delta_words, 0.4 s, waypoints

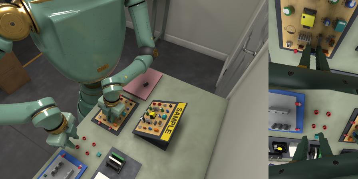R -220 662 270, 17 99 -2, 15 0 99, 26. L -100 751 414, -10 98 -14, 86 2 -50, 13. Base. Camera 1585, 1 79 62, 100 -1 0

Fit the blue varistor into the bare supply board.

R down 1 near 1 tipaway 0 L down 1 tipaway 0 close 3 B500500499
